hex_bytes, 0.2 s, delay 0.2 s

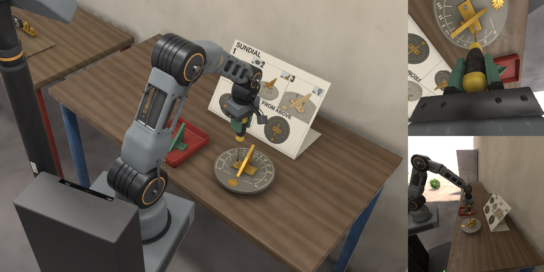R 145 919 1071, 0 100 0, -76 0 -65, 29. Base. Camera 1982, 2 67 74, 100 -3 0

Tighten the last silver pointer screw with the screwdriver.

8028147FF7FC7FD271FFF800800800
